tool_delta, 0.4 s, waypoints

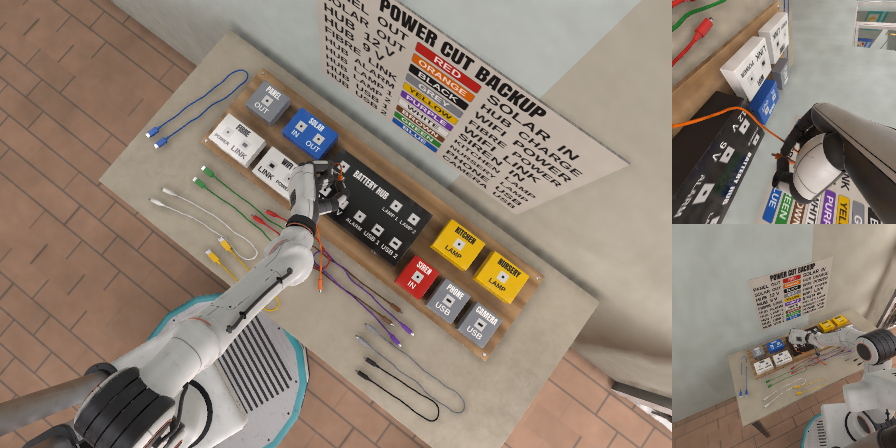R 10 1112 281, 74 52 43, -54 8 84, 0, tips 24 52 155, 26 77 157, 9 64 89, -14 61 79, -31 59 72. Base. Camera 1277, 0 99 15, 100 0 0

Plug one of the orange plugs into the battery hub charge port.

R496513512507496507501t501512494i502488494m500500500r500500500l501500501
